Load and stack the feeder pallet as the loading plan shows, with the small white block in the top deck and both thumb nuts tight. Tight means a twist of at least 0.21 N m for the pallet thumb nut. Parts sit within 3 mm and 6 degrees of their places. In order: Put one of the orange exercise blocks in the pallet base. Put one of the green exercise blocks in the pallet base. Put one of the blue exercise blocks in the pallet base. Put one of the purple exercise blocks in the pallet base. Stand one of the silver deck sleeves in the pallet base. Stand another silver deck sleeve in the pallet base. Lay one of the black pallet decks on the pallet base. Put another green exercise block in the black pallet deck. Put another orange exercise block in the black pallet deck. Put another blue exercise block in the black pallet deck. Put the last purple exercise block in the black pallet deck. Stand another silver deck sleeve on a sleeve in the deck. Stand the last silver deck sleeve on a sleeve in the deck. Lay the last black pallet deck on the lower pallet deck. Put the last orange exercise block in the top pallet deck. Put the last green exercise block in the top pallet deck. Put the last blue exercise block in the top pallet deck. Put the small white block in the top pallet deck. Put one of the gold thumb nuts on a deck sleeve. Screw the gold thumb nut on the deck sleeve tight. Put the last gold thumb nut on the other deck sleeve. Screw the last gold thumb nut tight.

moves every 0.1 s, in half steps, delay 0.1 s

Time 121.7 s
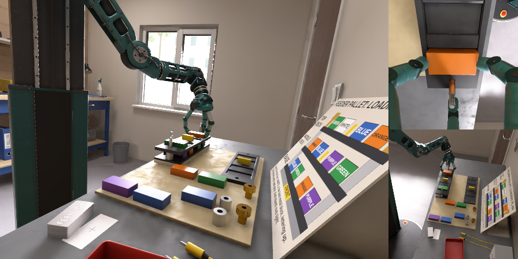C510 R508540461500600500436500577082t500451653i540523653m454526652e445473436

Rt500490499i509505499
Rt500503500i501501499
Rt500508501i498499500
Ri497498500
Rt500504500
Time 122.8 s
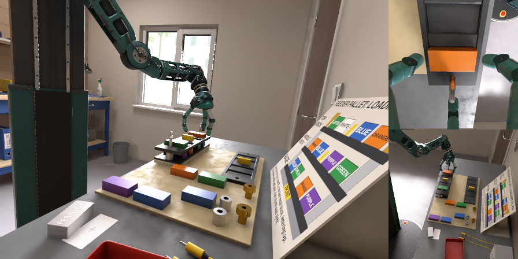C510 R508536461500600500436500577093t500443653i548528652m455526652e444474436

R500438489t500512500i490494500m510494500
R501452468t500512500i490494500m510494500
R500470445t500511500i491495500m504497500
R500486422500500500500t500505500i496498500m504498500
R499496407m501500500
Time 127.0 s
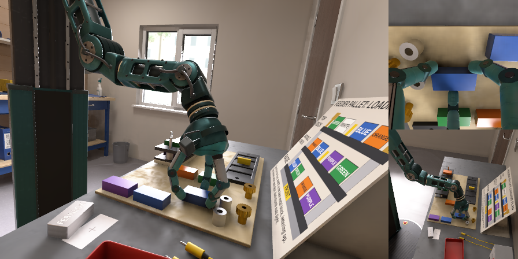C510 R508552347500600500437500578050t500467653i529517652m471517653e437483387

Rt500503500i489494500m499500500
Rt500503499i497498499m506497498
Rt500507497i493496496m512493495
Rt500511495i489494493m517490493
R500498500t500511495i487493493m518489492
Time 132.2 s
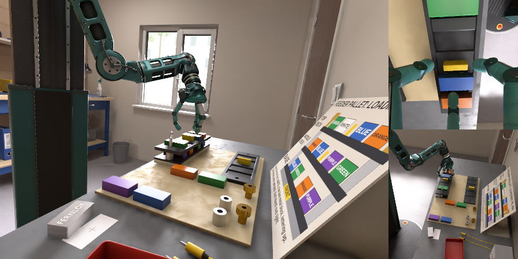C510 R498531430501600500442500581067t500459652i536521652m463521652e429487417

R466480398501516502500
R466486398498518501500
R465492396498518501500
R463498396498518501500
R463506396498518501500
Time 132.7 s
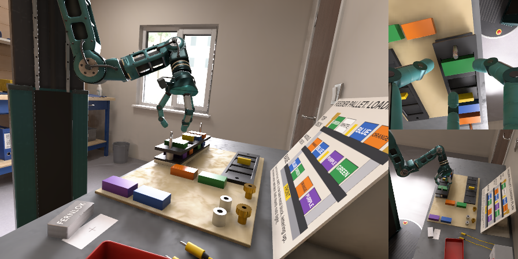C510 R489526402500600501455499589066t500459652i536521652m464521653e420490407

R463518401498516501500
R461530403498516501500
R460538404498516501500
R461542408497516499500
R462546410497516499500
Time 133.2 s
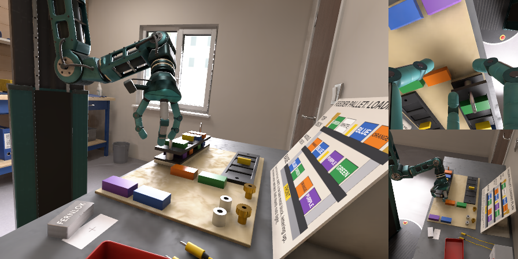C510 R479531375500600501470499595066t500459652i536521652m464521653e411492402

R462548410498514501500
R465546419498512501500
R474536439498512501500
R484522461497508499500
R494508483
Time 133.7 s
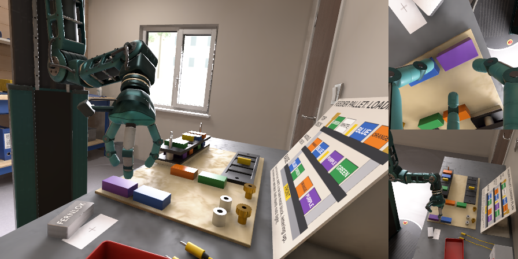C510 R469543353500600501483499598066t500459652i536521652m464521653e408492400

hold
hold
Rt500507500i507504501m505497500
hold
Rt500507500i507504501m505497500
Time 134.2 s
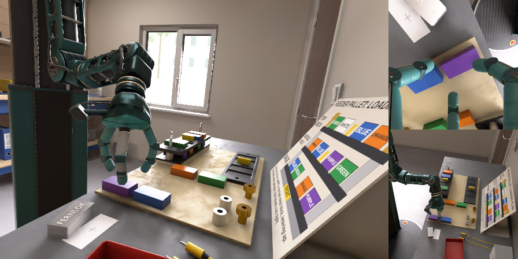C510 R468544351500600500484500599066t500460652i537521653m465520653e408492400

Rt500505500i507504500m505497500
Ri507504500m504497500
Ri507504500
Rt500501500i507504500
Ri507504499
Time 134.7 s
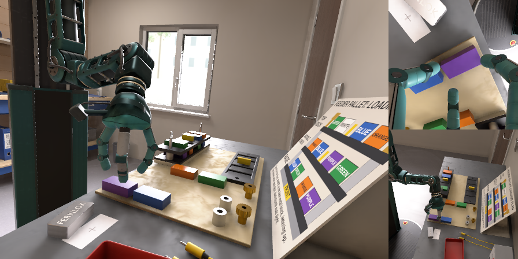C510 R468544351500600500484500599063t500468652i548528653m472516653e408492400

hold
hold
R501514502
R501526502
R500528500
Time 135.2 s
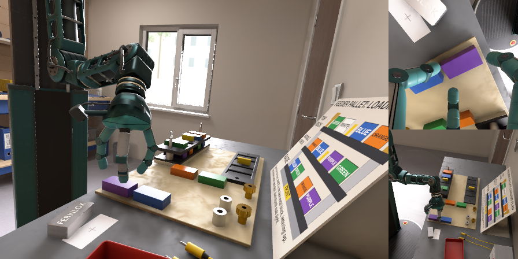C510 R469545351500600500484500599067t500469652i555532653m473516653e408492400

R500524500
R500520500
R500514500
hold
R500500500500502500500
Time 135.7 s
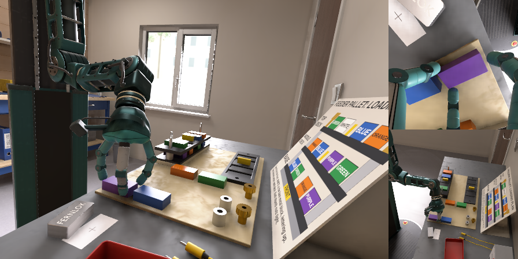C510 R468551351500600500484500599067t500469652i555532652m473516653e408492400

hold
hold
R500502500t500503500i498499500m503498500
R500504500t500508500i493496500m508496500
Rt500512500i490494500m510494500
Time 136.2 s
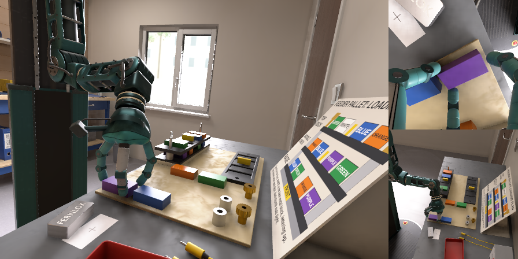C510 R468552351500600500485500599065t500470652i554531652m474515653e408492400

Rt500504500i490494500m502499500
Rt500502499i498499500m504497498
Rt500507496i492496500m510494495
Rt500511495i488493499m516490492
R500496500t500512495i486492499m517490492
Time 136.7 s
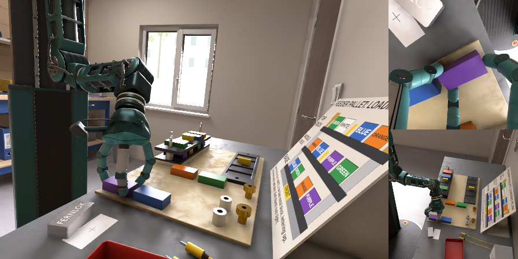C510 R468552351500600500485500599057t500474653i549528653m476514653e408492400

R500480500
R502462506i487493499m516490493
R512448528m516490493
R521442554m516490493
R529440575
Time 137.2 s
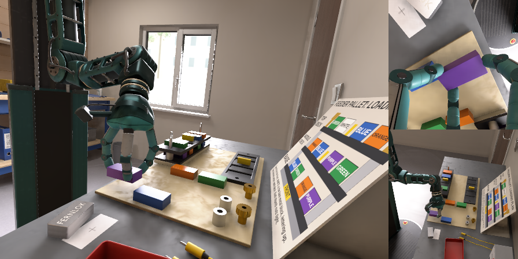C510 R470543355500600500485500599055t500474652i548528652m477513653e408492400

R532442584
R534444590m515490493
R537448591
R537452593m515490493
R538458595m515490493
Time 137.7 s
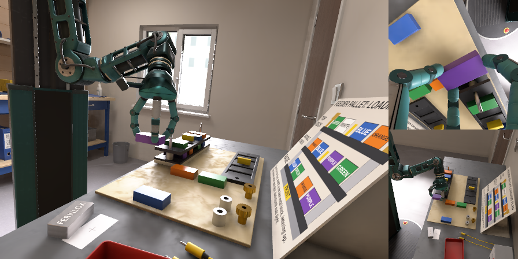C510 R479528379500600499484501599055t500474652i548528652m477513653e412492402

R541468598m515489493
R542480600503502501500m515489493
R544500599i487493499m515489493
R544520595i487493499m515489493
R543540586i487493499m515489493
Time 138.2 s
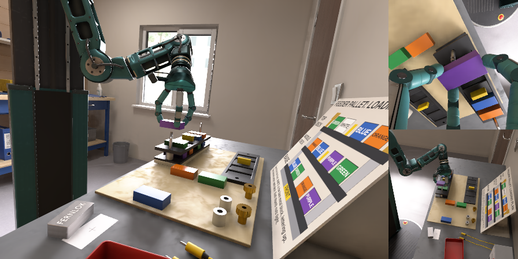C510 R490524405500600500485500599055t500474652i548528652m477513653e425489408

R539552573i487493499m515489493
R530550555i487493499m514489493
R522540537i487493499m514489493
R510520516i487494499m514489493
R501506504500498500500i487494499m514488493
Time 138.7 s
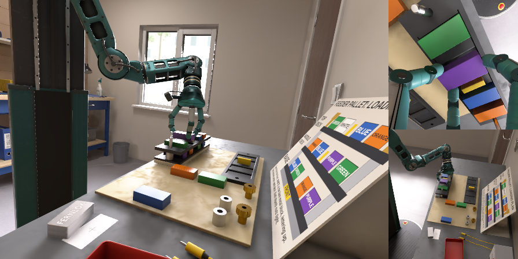C510 R498536421500600500485500599055t500474652i548528653m477513653e434485416

Ri487494499m514488493
Ri487494499m514488493
Ri488494499m514488493
R500506500i488494499m514488493
R498512501i488494499m514488493
R498514501i488494499m514488493
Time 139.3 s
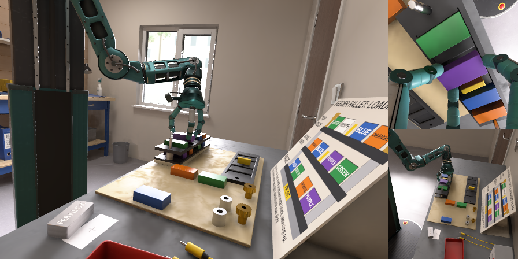C510 R498536421500600500485500599055t500474652i548528652m477513653e434485416

R498514501i488494499m514488493
R497512499i488494499m514488493
R499508498i488494499m514488493
R500504500i488494499m514488493
Ri488494499m514488493
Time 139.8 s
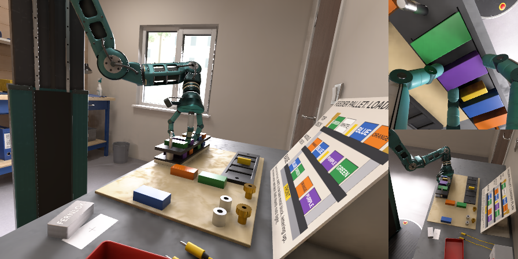C510 R497540421500600500485500599055t500474652i548528652m477513653e433485416

R500500500t499511496i488494499m514487493
Rt499511496i489494499m514487493
Rt500494500i506504500m496502500
Rt500496499i507504499m497502499
Ri507504499
Rt500495499i506503499m496502499
Rt500497500i502501500m497502500
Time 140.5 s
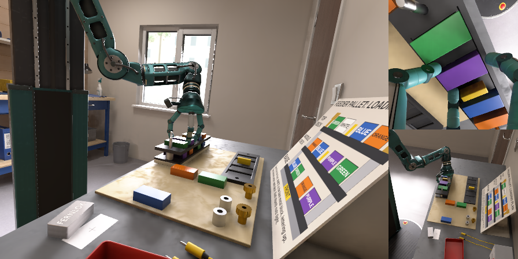C510 R498540421500600500485500599064t500471652i553531652m474515652e433485416

Rt500499501i500500501
Rm499501501
hold
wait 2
R500484500i498499500m502499500
R502466495i493496500
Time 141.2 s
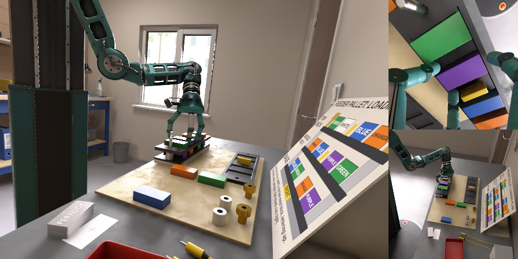C510 R497540421500600500485500599069t500469652i555532653m471517653e433485416

R512464474502492499500i490494500
R522470450500484500500i490494500
R533482427500480500500i490494500
R543490412500476500500i490494500
R544498404500472500500i490494500
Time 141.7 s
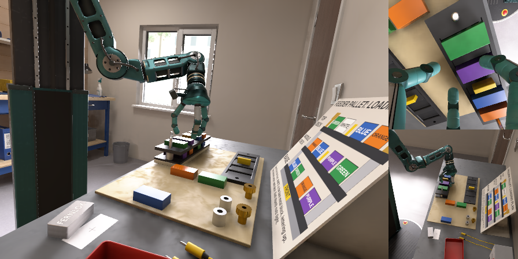C510 R502532412500600500475500597059t500469652i544525653m473516653e435485412

R541504400499470498500i490494500
R536510398499468498500i490494500
R531514396499468498500t500503499i498499499m504498499
R526518395499468498500t500500501i499499500m499500500
R524522396499468498500t500501500i499499500m501500500
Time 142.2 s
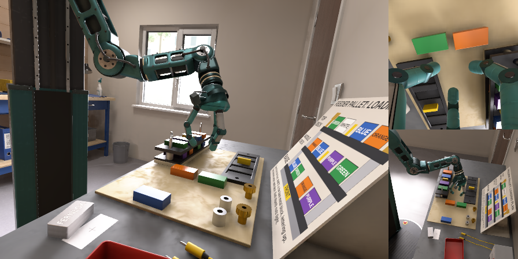C510 R513534384499600501449499586048t500469652i530517652m473515652e439484402

R524524396499470498500t500498500i496498500m498501500
R523524396499472498500t500499500
R522522401499472498500
R521522410499474498500
R517518428499478498500
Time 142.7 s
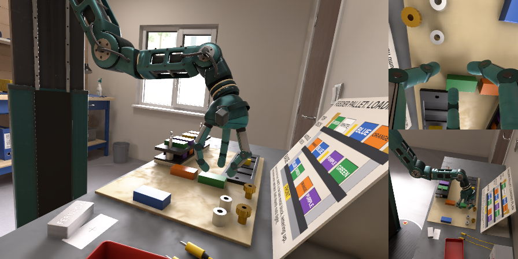C510 R520540356499600501427499568047t500468653i528516652m473516652e445479389

R511512447499484498500
R505506473499490498500
R502502493
R501500502499500498500
R499500503
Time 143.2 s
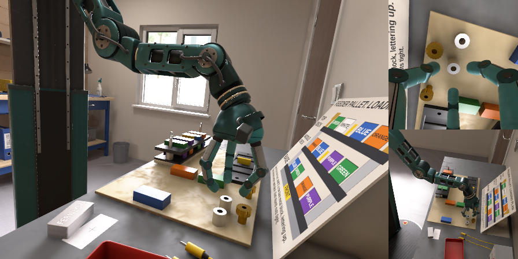C510 R522543344500600500419500558047t500468653i528516652m473516652e449474382

hold
R500502500t500503500i498499500m502499500
R500510500t500505500i493496500m507496500
R500518500t500505500i492495500m505497500
R501520502t500505500i496498500
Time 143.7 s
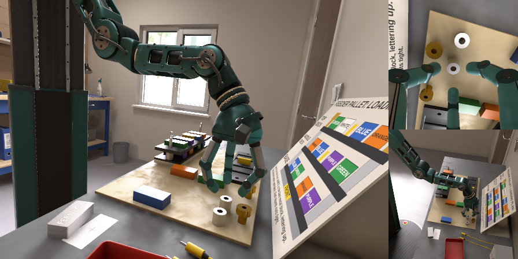C510 R522544344500600500419500558042t500471653i526515652m475515652e449475382

R500518500t500505500i496498500m504498500
R500518500t500504499i497498499m504497499
R500518500t500502500i498499500m501499500
R500514500t500502499i498499499m502499499
R500510500t500506498i494496497m506497497
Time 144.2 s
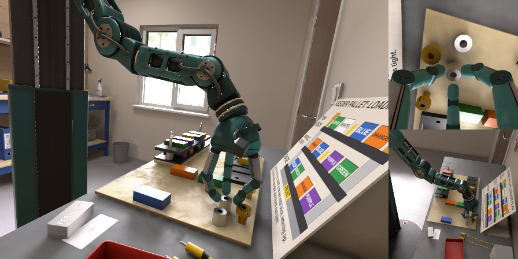C510 R522549345500600500419500558028t500477652i519511652m481511652e450474381

R500506500t500501500i499499500m501499500
Rt500503499i495497499m504497499
Rt500497501i503502502m497502502
hold
Ri504502501
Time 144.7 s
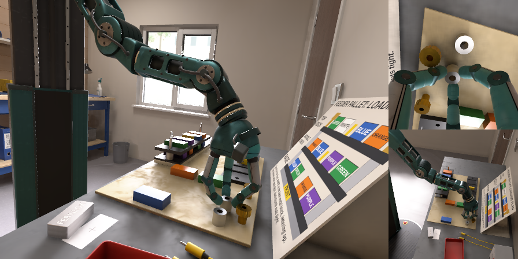C510 R522551345500600500419500558023t500480652i517510652m483510651e451473381

hold
R500500500500502500500t500504500i496498500m504498500
R500500500500504500500
R500500500500504500500t500504500
Rt500504500i496497500m504498500
Rt500502499i497498498m503498498
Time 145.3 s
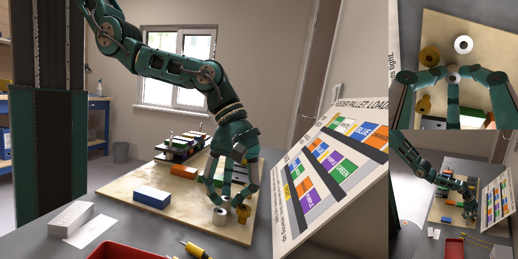C510 R522551345500600500420500560021t500481652i516509653m483510653e451473381

Rt500505497i493496496m507496496
Rt500508496i489494494m511494494
hold
R500490500
R500476500
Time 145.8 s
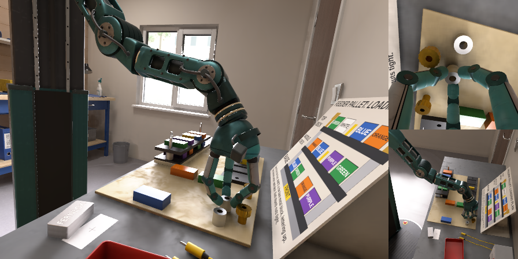C510 R522551344500600500420500560018t500482652i515508652m485509652e451473381

R500466517
R495462546
R491464575501502502500
R490470597
R491474605500502500500
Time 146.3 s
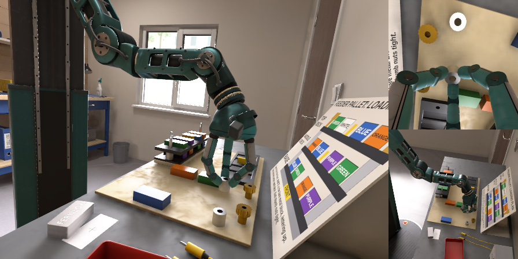C510 R521542354500600500421500561018t500483652i515508652m485509652e445478387

R491478607
R491478607501502502500
R490480610
R489480608
R489480608500502500500
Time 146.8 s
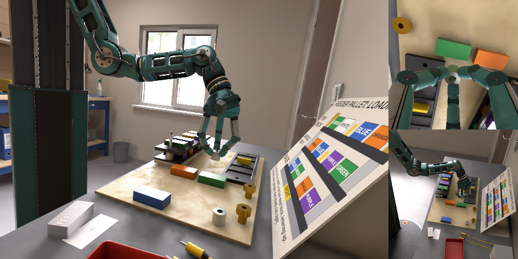C510 R518536383500600500422500562018t500483652i515508652m485509652e439484400

R490480610
R490480610503502501500
R491480607503502501500
R492482609
R490482610501502502500
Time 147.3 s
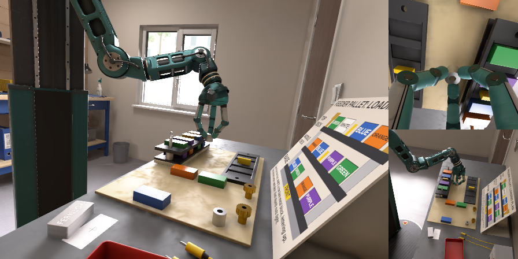C510 R515530412501600500423500563018t500483652i515508652m485509652e438484411

R490480608
R490480608
R490480608500502500500
R490482608
R489482608
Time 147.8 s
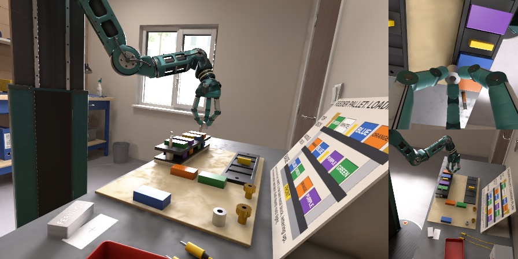C510 R512525442500600499424500565018t500483652i515508652m485509652e441480424

R491486594
R494492572
R496496544
R498498518502502499500
hold
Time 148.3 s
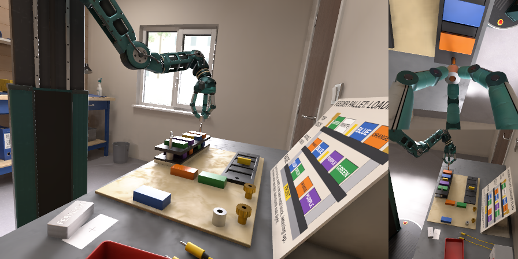C510 R510522464500600499424501565018t500483652i515508652m485509652e444473436

hold
hold
hold
R502504499
R501508497
